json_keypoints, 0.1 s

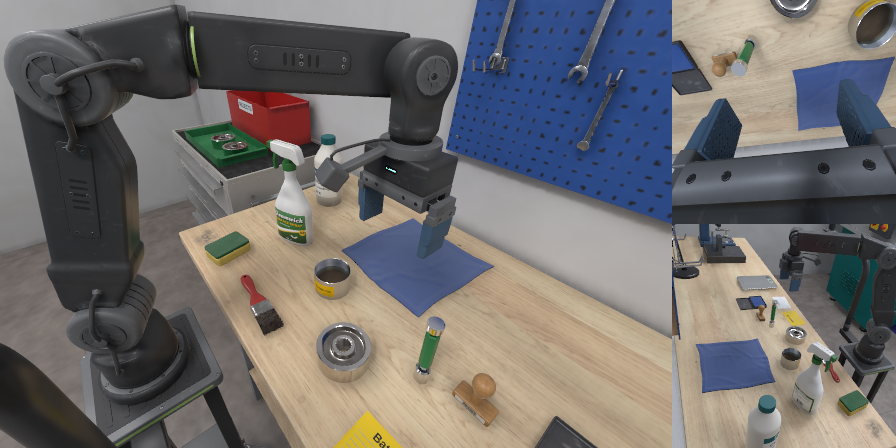R 343 -220 278, 0 0 -100, 0 100 0, 94. Camera 74 -430 505, 51 65 -56, 79 -61 0
{"arm": {"points": [343.2, -220.3, 398.3, 343.2, -277.4, 278.4, 343.2, -163.4, 278.3]}}

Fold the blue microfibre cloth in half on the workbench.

{"arm": {"points": [359.9, -216.9, 387.3, 359.9, -265.4, 267.3, 359.9, -168.4, 267.4]}}
